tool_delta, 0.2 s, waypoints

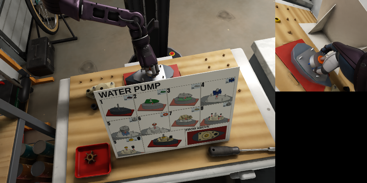R -14 628 426, -2 100 0, 39 0 -92, 46, tips 13 10 104, 21 68 105, 6 69 105, -8 35 47, -18 35 43. Base. Camera 737, -10 88 46, 99 11 0

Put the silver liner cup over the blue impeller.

R500500502500500500485t501516497i499492499m500493498r500499501l500500500 B500500500
